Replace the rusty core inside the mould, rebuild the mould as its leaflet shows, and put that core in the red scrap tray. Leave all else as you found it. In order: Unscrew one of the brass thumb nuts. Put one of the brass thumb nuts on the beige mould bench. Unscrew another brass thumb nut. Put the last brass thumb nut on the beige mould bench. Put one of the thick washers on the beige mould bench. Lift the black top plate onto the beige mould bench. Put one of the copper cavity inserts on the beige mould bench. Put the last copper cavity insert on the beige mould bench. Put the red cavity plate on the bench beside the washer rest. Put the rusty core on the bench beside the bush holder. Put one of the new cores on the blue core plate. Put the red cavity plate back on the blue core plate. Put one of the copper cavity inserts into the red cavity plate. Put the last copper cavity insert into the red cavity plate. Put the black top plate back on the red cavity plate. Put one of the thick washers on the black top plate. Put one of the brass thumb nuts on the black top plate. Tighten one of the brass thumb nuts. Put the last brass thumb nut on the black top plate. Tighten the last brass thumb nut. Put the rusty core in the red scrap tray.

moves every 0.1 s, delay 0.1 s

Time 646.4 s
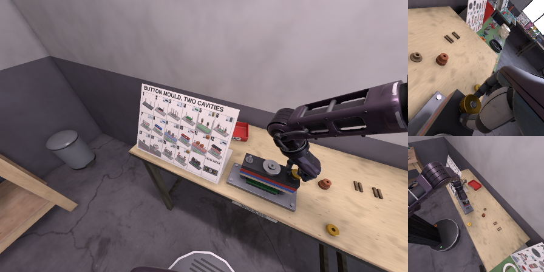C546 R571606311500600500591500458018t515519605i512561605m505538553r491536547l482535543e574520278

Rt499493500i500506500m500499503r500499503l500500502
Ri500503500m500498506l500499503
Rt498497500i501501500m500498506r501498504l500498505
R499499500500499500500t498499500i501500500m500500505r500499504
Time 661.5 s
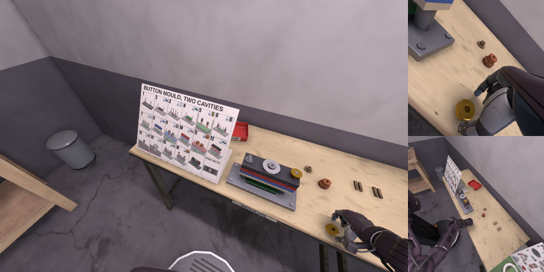C546 R601635283500600500535500594030t512510604i512568605m506536562r492533555l482532550e613557206

R499509501
R499506501
R499503501
hold
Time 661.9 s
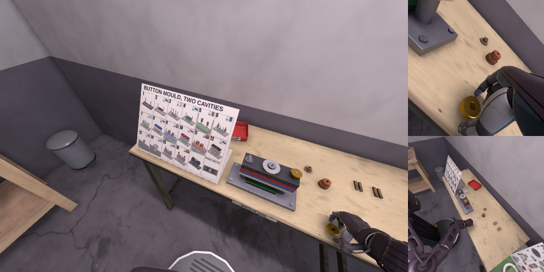C546 R602639283500600500535500594030t512510604i512568605m506537562r492533555l482532550e613557208

hold
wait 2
Rt500506500i500495500
hold
Ri500495500
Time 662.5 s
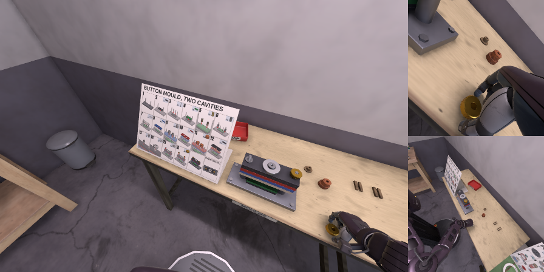C546 R602639283500600500535500593026t512513604i512566605m506536562r492533555l482532550e613557208

Rt500504500i500495500
Rt500503500i500495500
Rt500504500i500496500
Rt500504500i500496500
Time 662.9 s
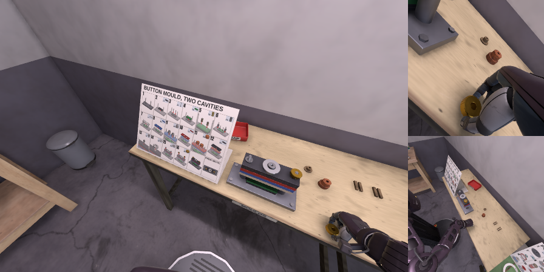C546 R602639283500600500535500593018t512518604i512560605m506536562r492533555l482532550e613557208

Rt500501500i500501500
Rt501504499i501495499m500500499l500501499
Rt501510498i502489497m500500497r500500498l500500498
Rt501514497i502484496
Rm500500497r500500497l501500498
Rt501515497m500500497l501500498
Rr500500498l501500498
Rm500500497r500500498l500500498
